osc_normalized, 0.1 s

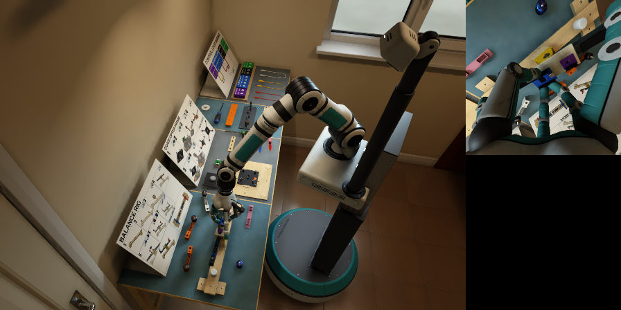R 365 488 160, -10 32 -94, 94 35 1, 22, tips 0 -19 145, 111 -36 130, 10 16 145, -9 16 145, -110 -36 130. Base. Camera -18 1058 1378, 33 -56 -76, -86 -52 1

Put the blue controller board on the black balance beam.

[-0.006, 0.005, 0.000, 0.000, 0.000, 0.000, 0.91, 0.000, 0.000, 0.000, 0.000, 0.000, 0.000, 0.000, 0.000, 0.000, 0.000, 0.000, 0.000, 0.000, 0.000, 0.000, 0.000, 0.000, 0.000]
